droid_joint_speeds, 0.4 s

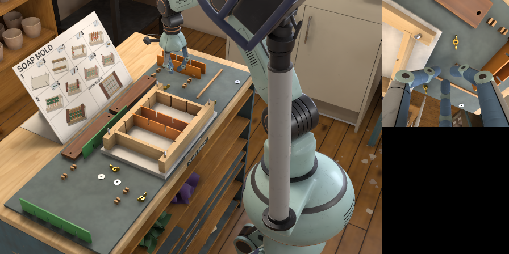R joints 25 31 86 4 58 63, 483 -227 125, -4 2 -100, 0 -100 -2, 20, tips 0 -18 146, 15 9 146, -16 9 147. Torso joints 280. Base. Camera -285 1069 1168, 35 -66 -66, -88 -48 1

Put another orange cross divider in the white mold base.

[0.28, 0.53, -0.87, 0.05, 0.28, -0.29, 0.86, 0.000, 0.000, 0.000, 0.000, 0.000, 0.000, 0.000, 0.000, 0.000, 0.000, 0.000, 0.000, 0.000]
